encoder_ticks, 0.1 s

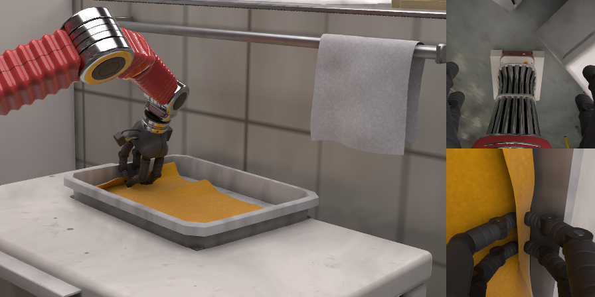R joints -17 119 -5 77 -24 53 109, 540 -586 23, 37 31 -88, 67 56 48, 3, tips 19 -8 147, 18 10 147, -18 10 147, -18 -9 147. L joints 116 11 -77 89 -73 106 -8, 471 -22 184, 0 0 -100, 0 -100 0, 126, tips 18 74 147, 18 -74 147, -18 -74 147, -18 74 147. Torso joints 296. Camera -1071 -711 455, 97 -4 -22, -4 -100 2
1851,3402,1987,2922,1773,2647,3290,3,19,-8,147,18,10,147,-18,10,147,-18,-9,147,3370,2176,1175,3058,1216,3258,1957,126,18,74,147,18,-74,147,-18,-74,147,-18,74,147,296

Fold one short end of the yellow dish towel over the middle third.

1848,3401,1988,2922,1774,2646,3290,0,19,-3,147,18,4,147,-18,4,147,-18,-3,147,3370,2175,1175,3057,1216,3258,1956,126,18,74,147,18,-74,147,-18,-74,147,-18,74,147,296
